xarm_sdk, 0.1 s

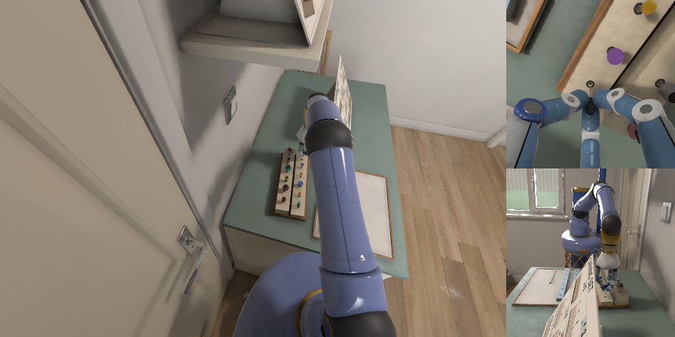R 655 134 84, 0 0 -100, -9 100 0, 6, tips 0 -11 147, 9 6 147, -9 5 147. Base. Camera 11 172 782, 57 17 -80, 28 -96 0
arm.set_servo_cartesian([654.9, 133.7, 84.1, -179.9, -0.1, -174.7])
arm.set_gripper_position(33)
arm.move_thumb(0.0, -11.0, 146.6)
arm.move_index(9.5, 5.6, 146.8)
arm.move_middle(-8.8, 5.1, 146.5)
base.move(0.0, 0.0, 0.0)

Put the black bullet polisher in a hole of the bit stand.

arm.set_servo_cartesian([654.4, 132.6, 81.3, -179.9, 0.0, -174.7])
arm.set_gripper_position(0)
arm.move_thumb(0.0, -5.5, 143.9)
arm.move_index(1.8, 2.2, 142.8)
arm.move_middle(-2.4, 0.5, 142.6)
